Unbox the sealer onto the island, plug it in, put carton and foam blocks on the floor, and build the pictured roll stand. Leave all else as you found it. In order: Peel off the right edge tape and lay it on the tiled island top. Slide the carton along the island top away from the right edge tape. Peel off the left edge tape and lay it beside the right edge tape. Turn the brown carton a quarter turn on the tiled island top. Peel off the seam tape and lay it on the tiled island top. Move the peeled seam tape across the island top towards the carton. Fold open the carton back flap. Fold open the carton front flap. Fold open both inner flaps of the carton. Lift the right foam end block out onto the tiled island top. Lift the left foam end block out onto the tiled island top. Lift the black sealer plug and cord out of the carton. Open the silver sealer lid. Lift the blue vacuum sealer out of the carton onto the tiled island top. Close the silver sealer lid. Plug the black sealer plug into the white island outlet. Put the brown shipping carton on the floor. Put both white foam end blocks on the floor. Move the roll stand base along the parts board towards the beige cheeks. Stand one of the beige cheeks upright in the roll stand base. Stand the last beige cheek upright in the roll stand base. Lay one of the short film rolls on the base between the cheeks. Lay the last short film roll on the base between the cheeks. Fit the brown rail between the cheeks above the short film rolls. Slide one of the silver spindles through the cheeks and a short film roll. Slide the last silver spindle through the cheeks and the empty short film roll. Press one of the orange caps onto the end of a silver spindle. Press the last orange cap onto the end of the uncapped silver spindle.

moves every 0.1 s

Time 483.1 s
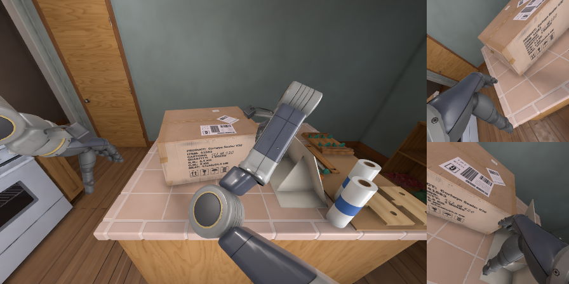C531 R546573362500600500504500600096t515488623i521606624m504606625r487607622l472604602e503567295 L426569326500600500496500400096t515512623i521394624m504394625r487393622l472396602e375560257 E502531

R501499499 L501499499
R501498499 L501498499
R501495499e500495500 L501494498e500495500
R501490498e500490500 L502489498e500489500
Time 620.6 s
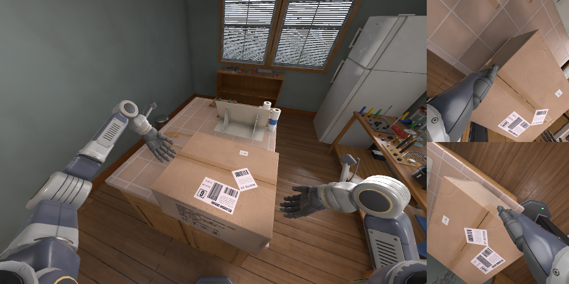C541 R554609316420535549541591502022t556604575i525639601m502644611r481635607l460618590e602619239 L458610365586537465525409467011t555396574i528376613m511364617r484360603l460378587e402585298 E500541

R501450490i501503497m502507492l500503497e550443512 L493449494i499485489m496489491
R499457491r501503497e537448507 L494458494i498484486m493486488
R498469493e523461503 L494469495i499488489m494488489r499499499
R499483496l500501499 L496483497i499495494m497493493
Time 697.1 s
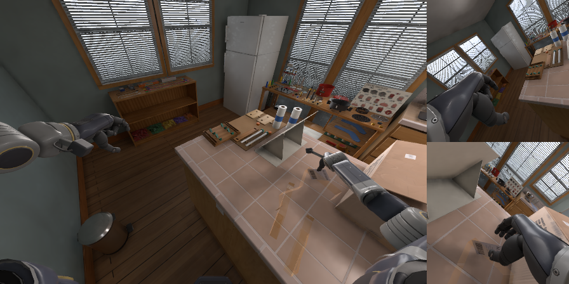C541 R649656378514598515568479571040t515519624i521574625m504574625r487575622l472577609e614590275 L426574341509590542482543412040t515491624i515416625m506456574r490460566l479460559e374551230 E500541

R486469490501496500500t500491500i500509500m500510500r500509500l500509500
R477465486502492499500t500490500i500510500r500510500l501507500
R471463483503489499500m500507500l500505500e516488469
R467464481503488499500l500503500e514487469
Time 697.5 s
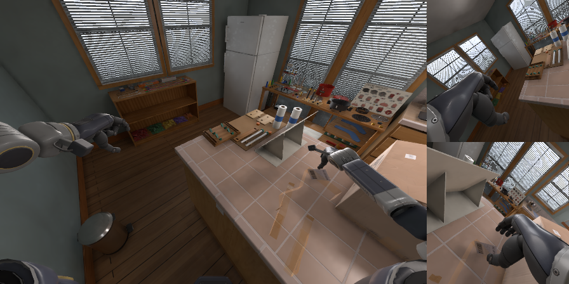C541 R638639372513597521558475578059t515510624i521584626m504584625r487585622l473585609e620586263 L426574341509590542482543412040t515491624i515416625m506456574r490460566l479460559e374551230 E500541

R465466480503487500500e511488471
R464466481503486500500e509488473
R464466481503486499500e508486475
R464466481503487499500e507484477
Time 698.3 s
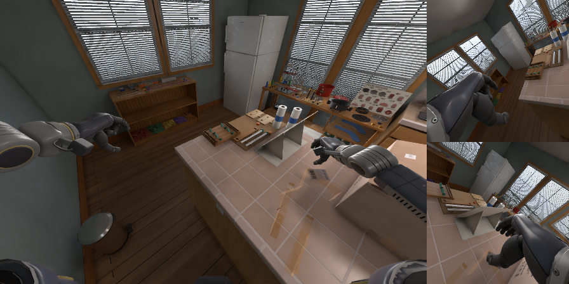C541 R607608356505594534522466591060t515509624i521584625m504584625r487585622l473587609e627574241 L426574341509590542482543412040t515491624i515416625m506456574r490460566l479460559e374551230 E500541

R464465481503487499500e502475486
R465465481503486499500
R466466481503486500500
R465465482503487500500
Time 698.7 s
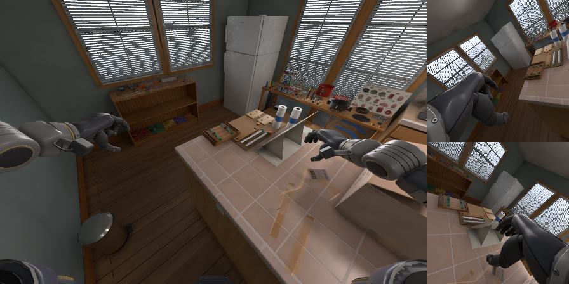C541 R591593348499592539502461592060t515509624i521584625m504584625r487585622l473587609e627563234 L426574341509590542482543412040t515491624i515416625m506456574r490460566l479460559e374551230 E500541

R465465482503487499500
R467467481503487499500e498482490
R471471483503489500500e498485491
R477477487503491500500e498490495
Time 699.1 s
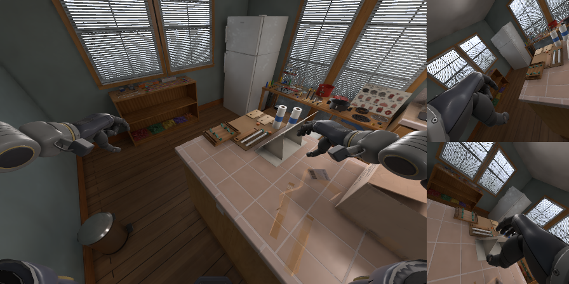C541 R577579341493590542485457589060t515509624i521584625m504584625r487585622l473587609e626556230 L426574341509590542482543412040t515491624i515416625m506456574r490460566l479460559e374551231 E500541

R485485492502494500500
hold
R500499499
hold
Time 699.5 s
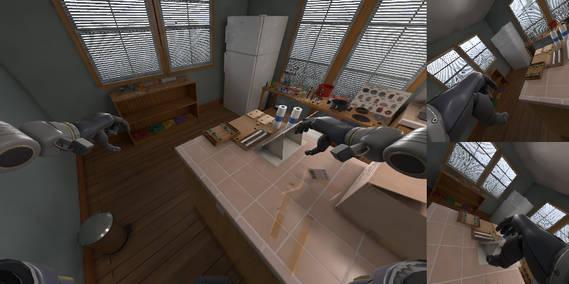C541 R574577340492590543482456588060t515509624i521584625m504584625r487585622l473587609e626554229 L426574341509590542482543412040t515491624i515416625m506456574r490460566l479460559e374551231 E500541

hold
hold
hold
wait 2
B496498501
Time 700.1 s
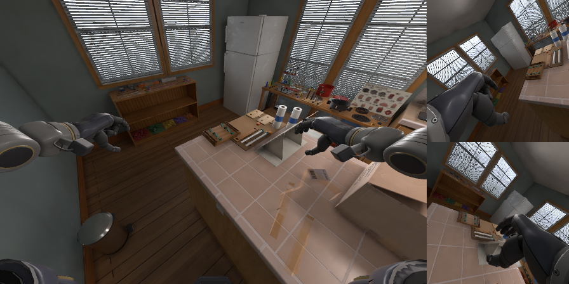C541 R574577340492590543482456588060t515509624i521584625m504584625r487585622l473587609e626554229 L426574341509590542482543412040t515491624i515416625m506456574r490460566l479460559e374551231 E500541

B491494502
B484490503
B478486504
B472483505
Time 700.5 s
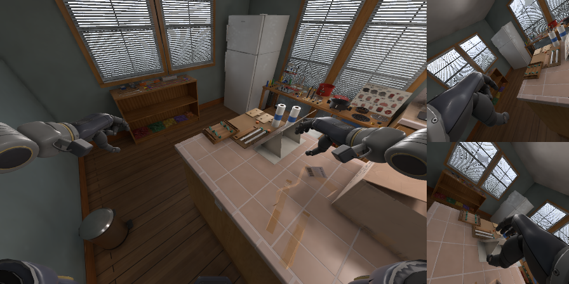C541 R575577339492590543482456588060t515509624i521584625m504584625r487585622l473587609e627554227 L426574340509590542482543412040t515491624i515416625m506456574r490460566l479460559e375551228 E500541

B467479507
B463476508
B459474509
B454471509
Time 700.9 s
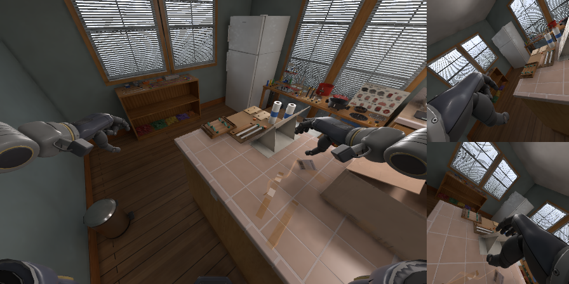C541 R574577339492590543482456588060t515509624i521584625m504584625r487585622l473587609e625554231 L426574341509590542482543412040t515491624i515416625m506456574r490460566l479460559e373551233 E500541

B450468510
B447467510
B445465511
B443464512
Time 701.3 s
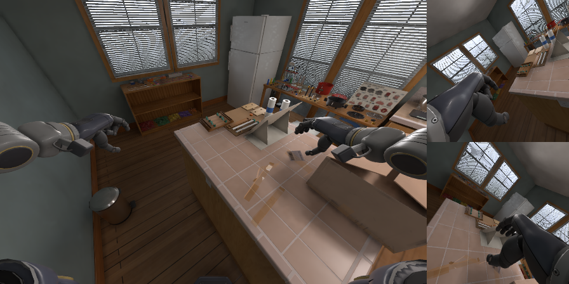C541 R574576339492590543482456588060t515509624i521584625m504584625r487585622l473587609e624554232 L426574341509590543482543412040t515491624i515416625m506456574r490460566l479460559e372551234 E500541

B442463512
B441463512
B441462512
B442463512
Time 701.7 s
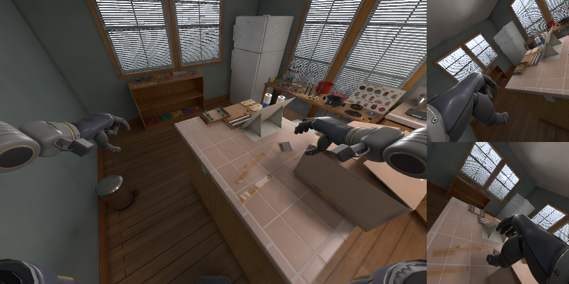C541 R574577340492590543482456588060t515509624i521584625m504584625r487585622l473587609e626554229 L426574341509590542482543412040t515491624i515416625m506456574r490460566l479460559e374551231 E500541

B444464511
B445465511
B447466510
B451469510
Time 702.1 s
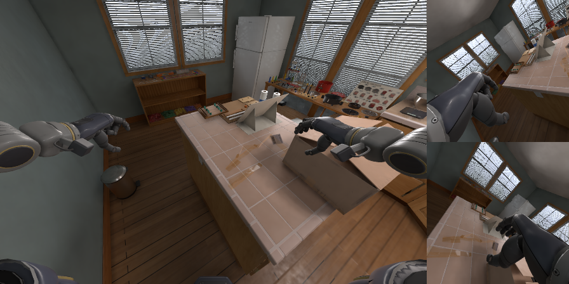C541 R574576340492590543482456588060t515509624i521584625m504584625r487585622l473587609e626554230 L426574341509590543482543412040t515491624i515416625m506456574r490460566l479460559e374551231 E500541

B455471509
B458474509
B463477508
B468480506
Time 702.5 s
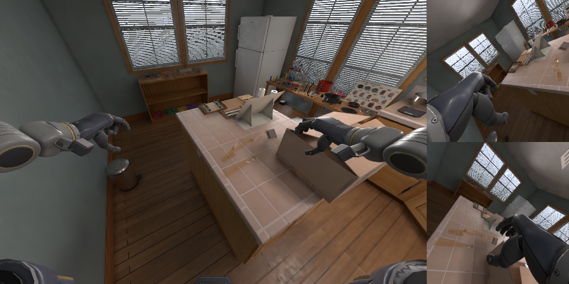C541 R574576340492590543482456588060t515509624i521584625m504584625r487585622l473587609e624554232 L426574341509590543482544412040t515491624i515416625m506456574r490460566l479460559e372551234 E500541

B474483505
B479487504
B485491503
B491494502
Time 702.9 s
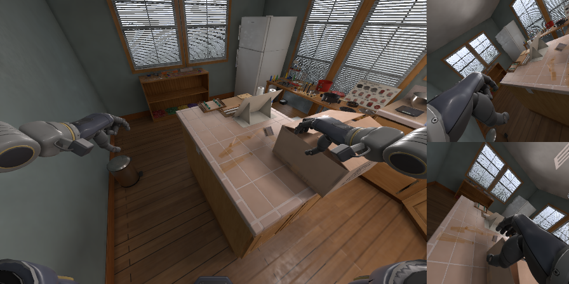C541 R574576340491590543482456588060t515509624i521584625m504584625r487585622l473587609e625554231 L426574341509590543482544412040t515491624i515416625m506456574r490460566l479460559e373551232 E500541

B496497501
B498494502
B495486506
B491476511
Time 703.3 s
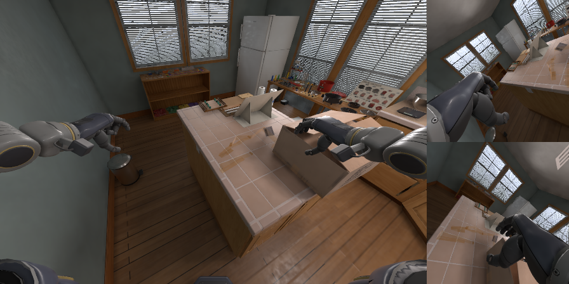C541 R575576340492590543482457588060t515509624i521584625m504584625r487585622l473587609e627554228 L426575341510590542482543412040t515491624i515416625m506456574r490460566l479460559e375551230 E500541

B488467514
R509499493500500501500 B485458516
B482452519
B481447522
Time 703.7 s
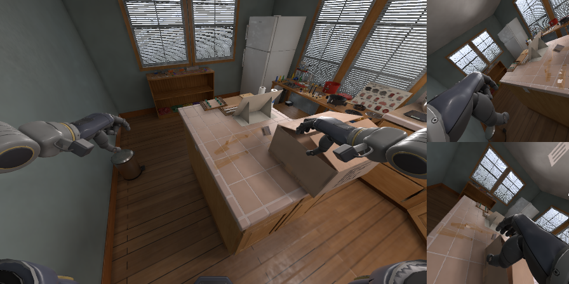C541 R575576339491590543482456588060t515509624i521584625m504584625r487585622l473587609e626555229 L427574341509590543482544412040t515491624i515416625m506456574r490460566l479460559e375551230 E500541

B480443524
B479440525
B479439525
B480439525
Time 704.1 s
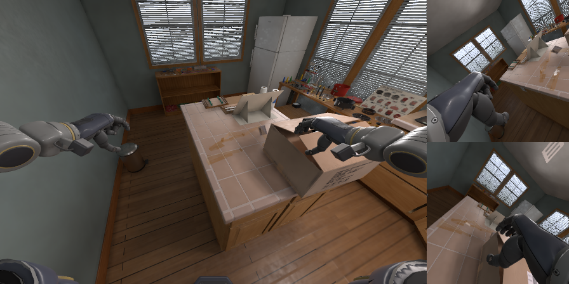C541 R574576340492590542482457588060t515509624i521584625m504584625r487585622l473587609e626554230 L426574341509590542482543412040t515491624i515416625m506456574r490460566l479460559e375551231 E500541

B480441524
B481445523
B482451521
B484457518
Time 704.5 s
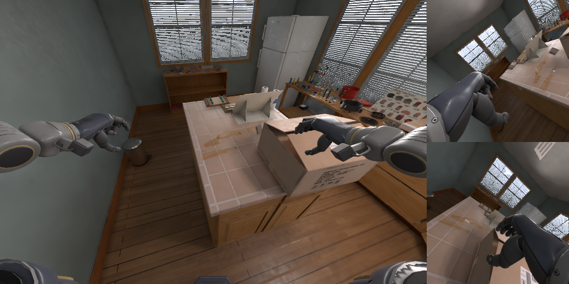C541 R574577340491590543482456588060t515509624i521584625m504584625r487585622l473587609e622554230 L426574341509590543482543412040t515491624i515416625m506456574r490460566l479460559e370551233 E500541

B487464515
B490472511
B493481508
B497491504
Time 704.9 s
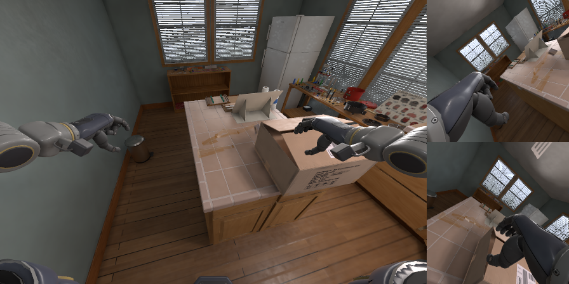C541 R574577340491590543482456588060t515509624i521584625m504584625r487585622l473587609e624554230 L425574341509590543482543412040t515491624i515416625m506456574r490460566l479460559e372551231 E500541

B499496501
B500495501
B500489502
B499482503
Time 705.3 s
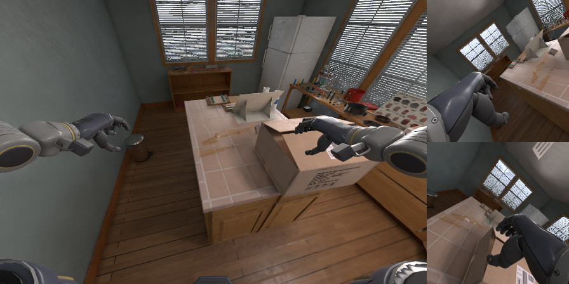C541 R575576340492590542482457588060t515509624i521584625m504584625r487585622l473587609e627554229 L426575341510590542482543412040t515491624i515416625m506456574r490460566l479460559e376551230 E500541

B498475504
B499469505
B499464506
B498460507
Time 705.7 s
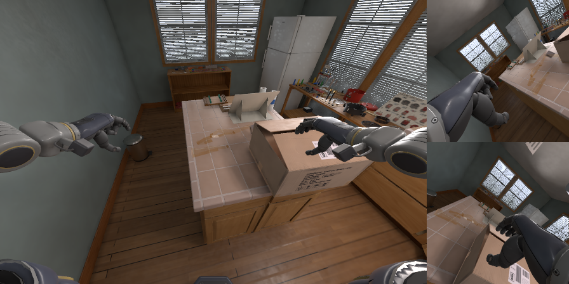C541 R575576340491590543482457588060t515509624i521584625m504584625r487585622l473587609e623554229 L426574341509590543482543412040t515491624i515416625m506456574r490460566l479460559e372551232 E500541

B498456508
B498451509
B498447510
B498444510
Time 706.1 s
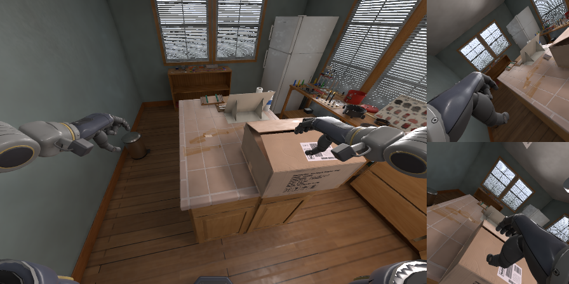C541 R575576340492590542482457588060t515509624i521584625m504584625r487585622l473587609e627554229 L426574341509590542482543412040t515491624i515416625m506456574r490460566l479460559e375551230 E500541

B498442510
B498439511
B498437512
B498435512
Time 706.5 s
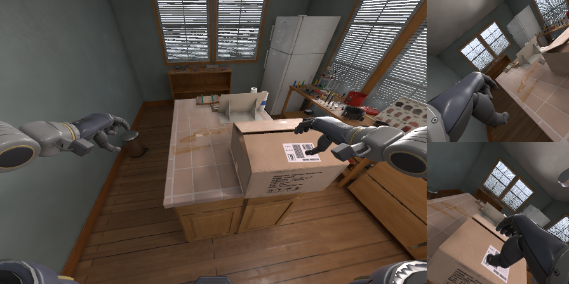C541 R574576340491590543482457588060t515509624i521584625m504584625r487585622l473587609e622554229 L426574341509590542482543412040t515491624i515416625m506456574r490460566l479460559e371551232 E500541

B497435511
B497435511
B498435511
B498436512
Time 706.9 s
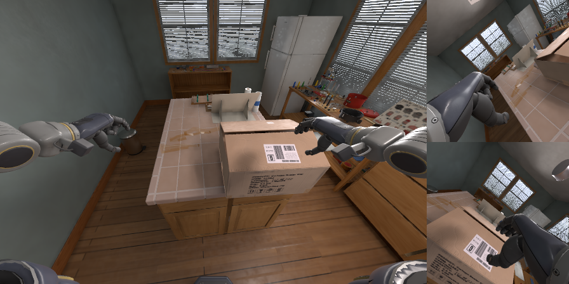C541 R574576340491590543482457588060t515509624i521584625m504584625r487585622l473587609e626554230 L426574341509590543482543412040t515491624i515416625m506456574r490460566l479460559e374551231 E500541

B498438511
B498440511
B498442510
B498445510
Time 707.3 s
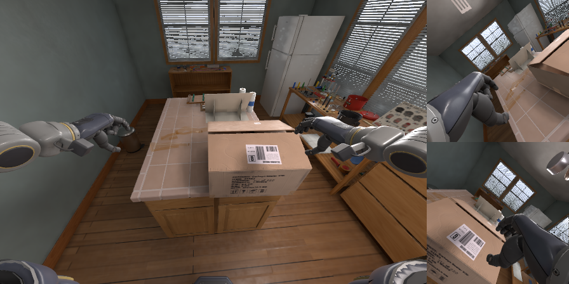C541 R574577340491590542482457588060t515509624i521584625m504584625r487585622l473587609e622554229 L426574341509590542482543412040t515491624i515416625m506456574r490460566l479460559e371551231 E500541

B498449509
B498453508
B498458508
B498462507
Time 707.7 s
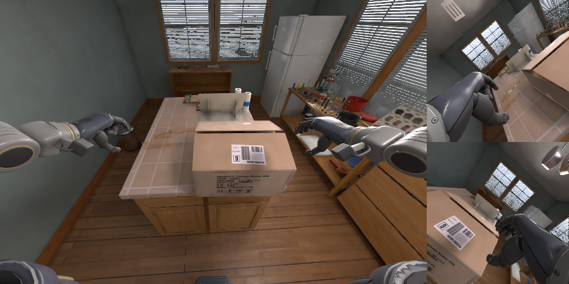C541 R574577340491590543482457588060t515509624i521584625m504584625r487585622l473587609e623554229 L426574341509590542482543412040t515491624i515416625m506456574r490460566l479460559e371551231 E500541

B499467506
B499473505
B499478504
B499484503
